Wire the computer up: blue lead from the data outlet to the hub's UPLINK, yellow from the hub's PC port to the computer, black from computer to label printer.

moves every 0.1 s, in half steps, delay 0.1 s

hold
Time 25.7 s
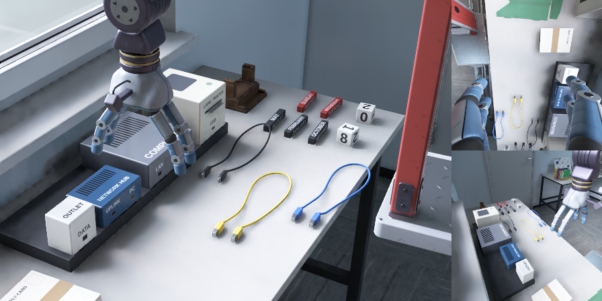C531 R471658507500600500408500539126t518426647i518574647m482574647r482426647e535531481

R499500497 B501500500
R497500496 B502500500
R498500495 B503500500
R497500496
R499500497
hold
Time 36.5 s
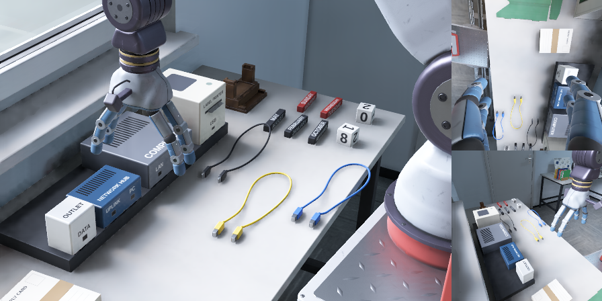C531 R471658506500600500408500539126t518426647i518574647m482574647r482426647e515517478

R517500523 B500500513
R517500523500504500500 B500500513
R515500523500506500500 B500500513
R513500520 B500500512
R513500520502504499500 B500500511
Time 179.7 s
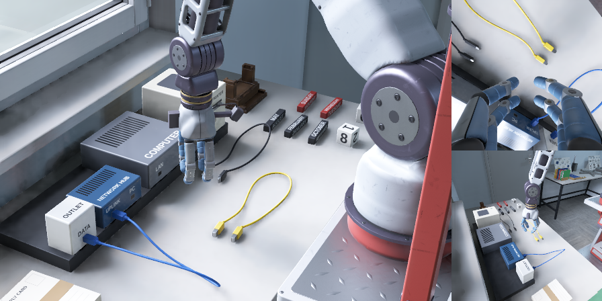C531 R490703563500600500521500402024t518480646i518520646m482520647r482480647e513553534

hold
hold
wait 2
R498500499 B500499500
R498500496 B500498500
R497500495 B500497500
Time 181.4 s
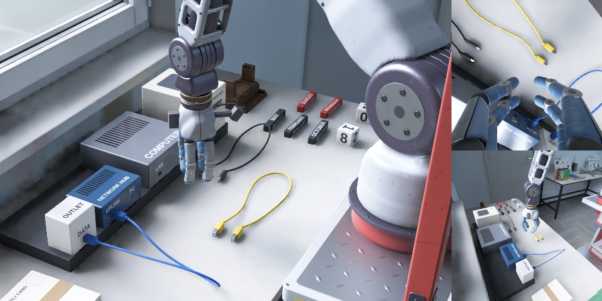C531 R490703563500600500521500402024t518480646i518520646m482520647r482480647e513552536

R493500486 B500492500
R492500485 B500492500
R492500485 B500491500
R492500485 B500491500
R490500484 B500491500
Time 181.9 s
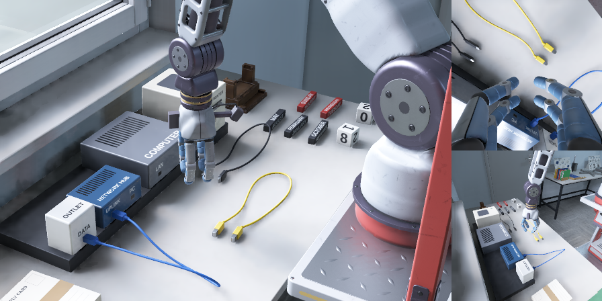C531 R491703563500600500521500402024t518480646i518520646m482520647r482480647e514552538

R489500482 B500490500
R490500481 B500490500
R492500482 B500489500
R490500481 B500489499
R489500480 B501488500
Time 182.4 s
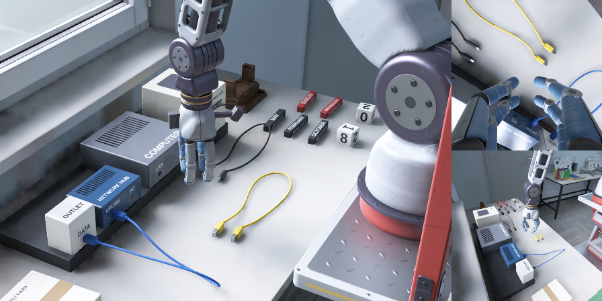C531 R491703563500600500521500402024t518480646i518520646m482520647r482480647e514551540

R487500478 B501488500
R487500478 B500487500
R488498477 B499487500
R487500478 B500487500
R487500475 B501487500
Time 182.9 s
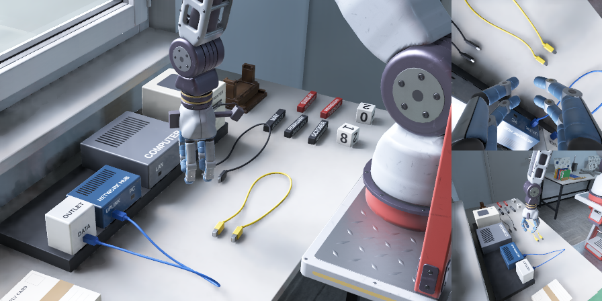C531 R491702563500600500521500402024t518480646i518520646m482520647r482480647e514551542

R486502477 B500486500
R487500475 B500485500
R487500475 B500485500
R484500473 B500485499
R487498473 B500485500
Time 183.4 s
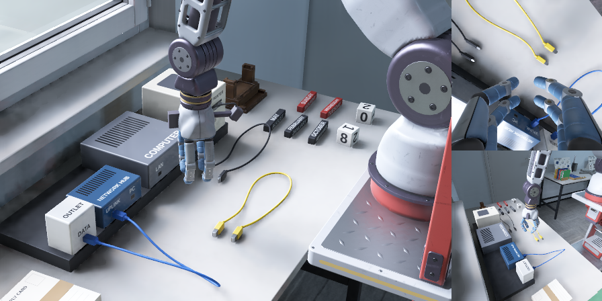C531 R491702563500600500521500402024t518480646i518520646m482520647r482480647e514550544

R484502473 B500484500
R485502471 B500484500
R485500471 B500484500
R484500473 B500484500
R485498471 B500483500
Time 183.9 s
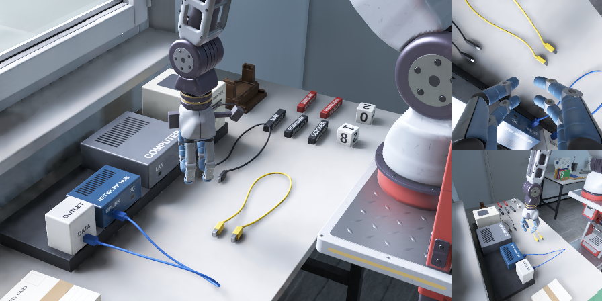C531 R490703563500600500521500402024t518480646i518520646m482520647r482480647e515550546

R484500470 B501483499
R484500470 B500482500
R484500470 B500482500
R484500470 B500482500
R481502470 B500482500
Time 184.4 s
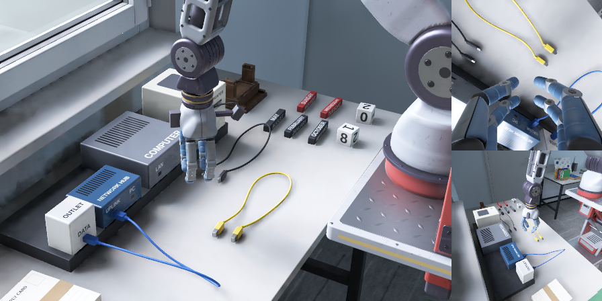C531 R491703564500600500521500402024t518480646i518520646m482520647r482480647e516550549

R483498467 B500482500
R482500469 B501482500
R483500467 B500482500
R483500467 B500481500
R482500466 B500481500
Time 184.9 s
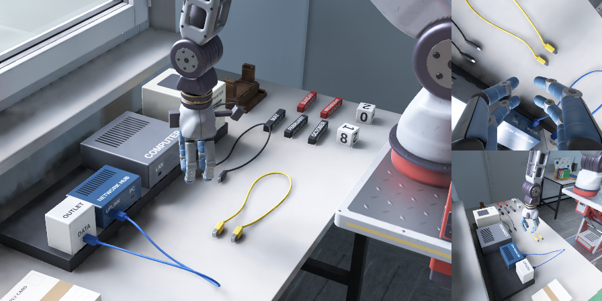C531 R491702563500600500520500402024t518480646i518520646m482520647r482480647e517550551

R481502467 B500481499
R482500466 B500481500
R481500467 B501481500
R481500467 B500481500
R481500467 B500481500
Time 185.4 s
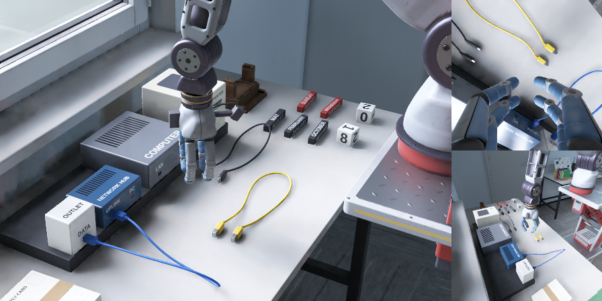C531 R491703564500600500520500402024t518480646i518520646m482520647r482480647e519550553

R482500466 B500480500
R481500467 B500480500
R483498467 B500480499
R481500467 B501481500
R482500466 B500481500
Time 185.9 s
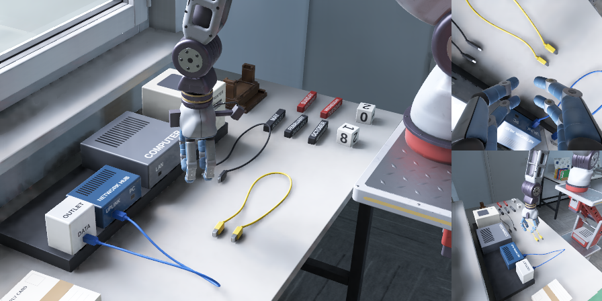C531 R491703564500600500520500402024t518480646i518520646m482520647r482480647e521551555

R480500465 B500481500
R482500466 B500480500
R481502467 B500480500
R483498467 B500480500
R481500467 B501481499
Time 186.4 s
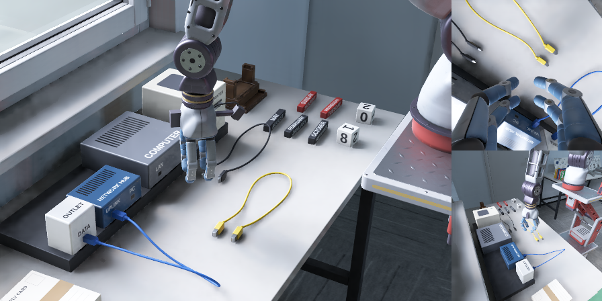C531 R491703564500600500520500402024t518480646i518520646m482520647r482480647e523551557

R482500466 B500481500
R482500466 B500481500
R482500466 B500481500
R481502467 B500481500
R483500467 B500481500
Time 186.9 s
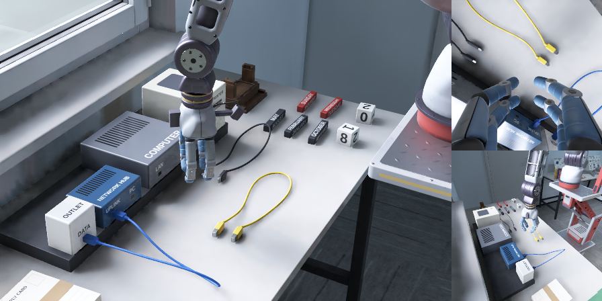C531 R491703564500600500520500402024t518480646i518520646m482520647r482480647e525552559

R482500469 B501481500
R482500469 B501481499
R483500467 B500482500
R482500469 B500482500
R482498469 B500482500
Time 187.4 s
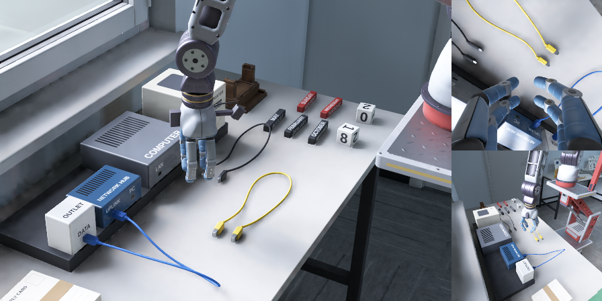C531 R491703564500600500520500402024t518480646i518520646m482520647r482480647e529553562

R482500469 B500482500
R485500469 B500482500
R482502469 B501483500
R482500472 B500483500
R484500470 B500483500
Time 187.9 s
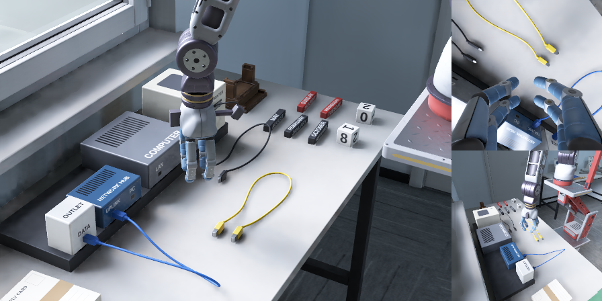C531 R491703565500600500520500402024t518480646i518520646m482520647r482480647e532555564

R485498471 B500483500
R484502473 B500484499
R487500473 B500484500
R484500473 B501484500
R485500474 B500484500
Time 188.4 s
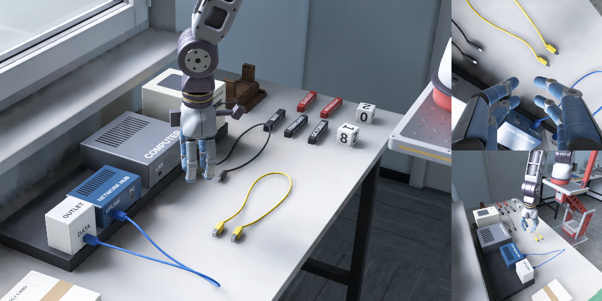C531 R491703565500600500520500402024t518480646i518520646m482520647r482480647e535556567

R487500473 B500485500
R487500473 B500485500
R484500476 B500486500
R488498477 B500486500
R485500477 B501486500
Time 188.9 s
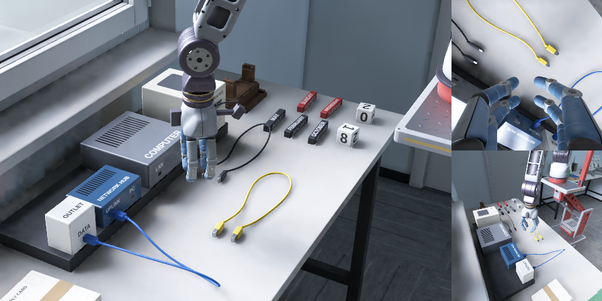C531 R491703565500600500520500402024t518480646i518520646m482520647r482480647e538558569

R488500477 B500486500
R488500477 B500487499
R488500477 B500488500
R486502480 B500488500
R490500478 B500488500
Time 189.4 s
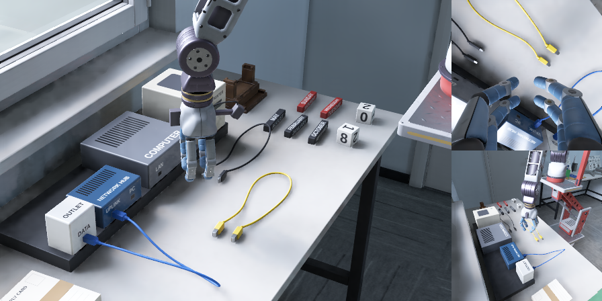C531 R491703565500600500520500402024t518480646i518520646m482520647r482480647e540559571

R489500482 B501489500
R489498482 B500489500
R490500481 B500489500
R492500482 B500490500
R490502484 B500491500
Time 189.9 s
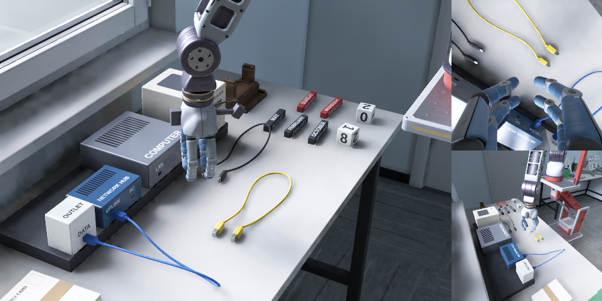C531 R491703565500600500520500402024t518480646i518520646m482520647r482480647e542561573

R492500485 B500491500
R492500485 B500491500
R492500485 B500491500
R492498485 B500492500
R492502488 B500493500
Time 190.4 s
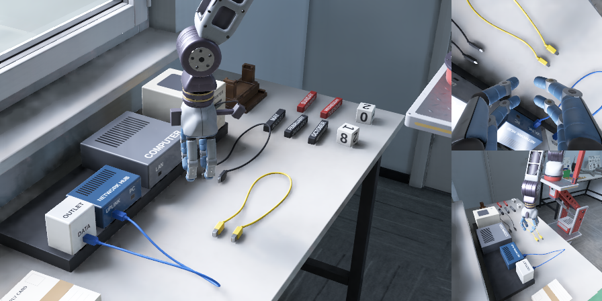C531 R491703565500600500520500402024t518480646i518520646m482520647r482480647e544562575

R495500488 B500493500
R493500489 B501494500
R494500492 B500494499
R495500490 B500495499
R497500492 B500495500
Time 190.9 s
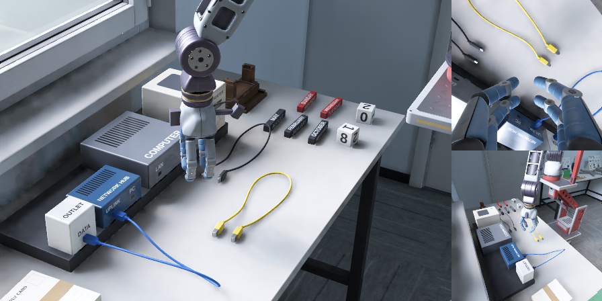C531 R491702565500600500520500402024t518480646i518520646m482520647r482480647e545563576

R495500493 B500495500
R498498493 B500496500
R497500495 B500497500
R497502495 B500497500
hold
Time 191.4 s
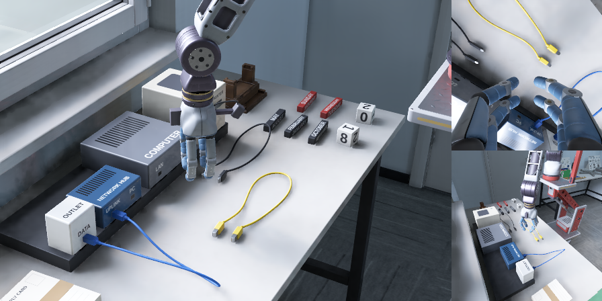C531 R491702565500600500520500402024t518480646i518520646m482520647r482480647e546564577

R497502497 B500498500
hold
R497500497
hold
hold
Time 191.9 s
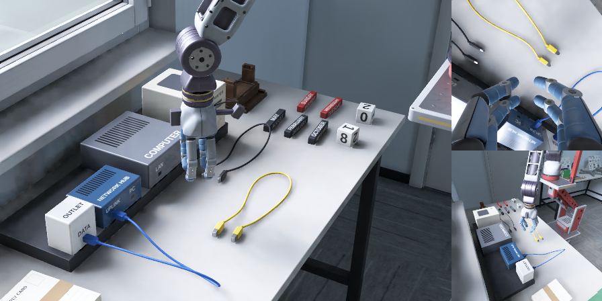C531 R491703565500600500520500402024t518480646i518520646m482520647r482480647e546564577

hold
R504504498500494500500
R510508495500486500500
R516514493500478500500
R519518493500472500500
R521522491500470500500
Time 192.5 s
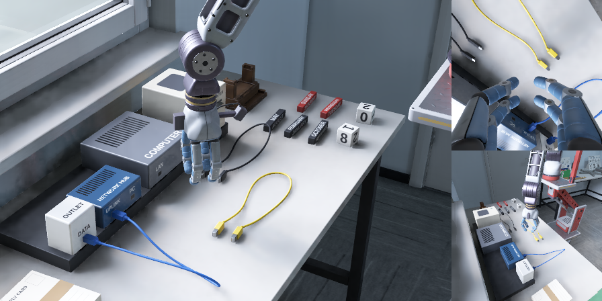C531 R493705564500600500530500405024t518480646i518520646m482520647r482480647e546565576

R520522488500468500500
R520520488500468500500
R522520490500470500500
R522520490500470500500
R522520490500470500500
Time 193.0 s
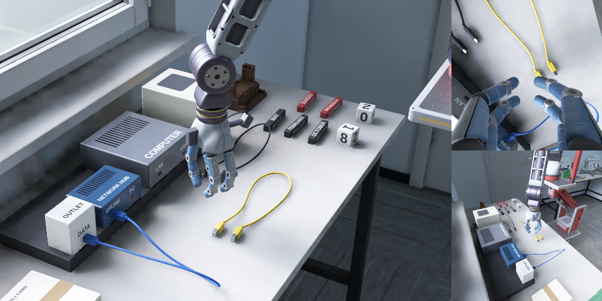C531 R499710562500600500557500418024t518480646i518520646m482520647r482480647e546567573

R521520491500470500500
R521522491500470500500
R521522491500468500500
R520520488500468500500
R519522490500470500500
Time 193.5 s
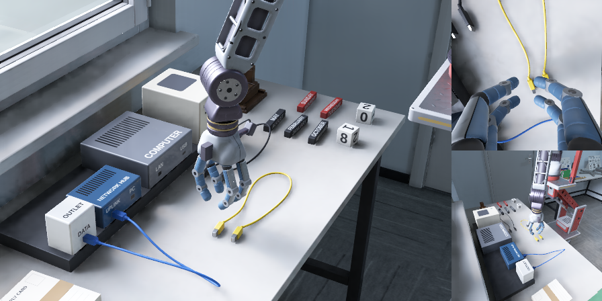C531 R504716559500600500577500436024t518480646i518520646m482520647r482480647e546569571

R519524490500470500500
R515532495500470500500
R511536496500470500500
R507534498500476500500
R505524497499482502500
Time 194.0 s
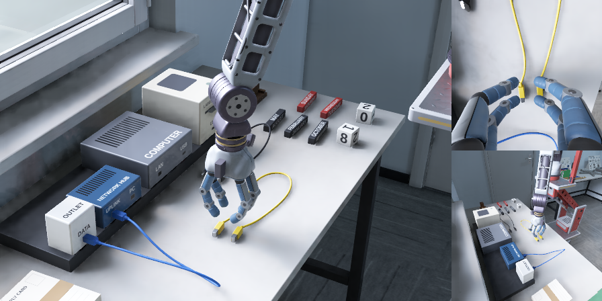C531 R507723558500600500590500457024t518480646i518520646m482520647r482480647e544574568

R504514498
R500506500500496500500
hold
hold
hold
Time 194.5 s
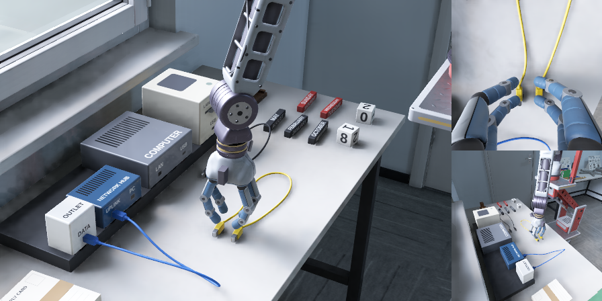C531 R508725558500600500592500461024t518480646i518520646m482520647r482480647e543575568

hold
R502502501
R503504500
R503506500
hold
R500502500
R498502499
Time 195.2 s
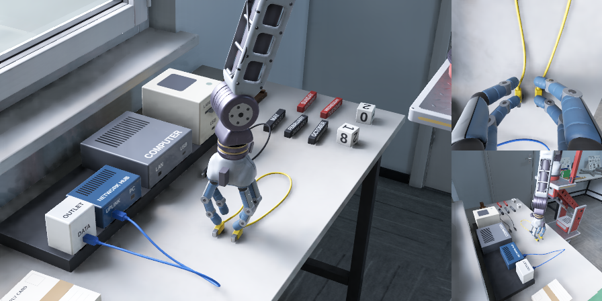C531 R508726558500600500592500461024t518480646i518520646m482520647r482480647e543576568

hold
R500502500
R501502498
hold
hold
R500500500
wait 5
R500502500
hold
R500504500
R500506500
R499504502
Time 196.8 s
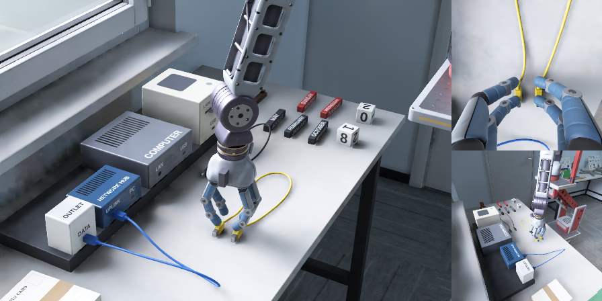C531 R508726557500600500592500461024t518480646i518520646m482520647r482480647e543576568

R497504500
R496504502
R493504502
R492504503
R492502503
